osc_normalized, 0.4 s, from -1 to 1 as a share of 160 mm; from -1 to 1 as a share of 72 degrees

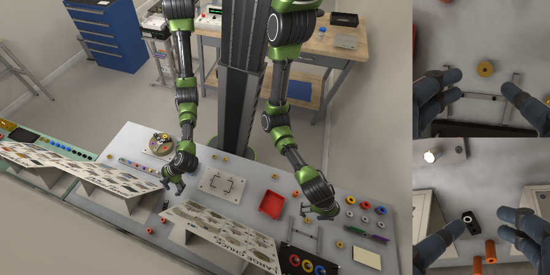R 609 2 928, 25 3 -97, -14 99 0, 33, tips 0 -26 145, 12 25 146, -12 25 146. L 412 582 932, 0 0 -100, -17 99 0, 42, tips 0 30 146, 12 -29 147, -12 -29 147. Base. Camera 798 337 1808, -48 -32 -81, -50 86 -4

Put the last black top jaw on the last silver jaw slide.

[0.044, 0.004, -0.045, 0.000, 0.000, 0.000, 0.48, 0.000, 0.000, 0.000, 0.000, 0.000, 0.000, 0.000, 0.000, 0.000, 0.000, 0.000, 0.000, 0.000, 0.000, 0.000, 0.33, 0.000, 0.000, 0.000, 0.000, 0.000, 0.000, 0.000, 0.000, 0.000, 0.000, 0.000, 0.000]
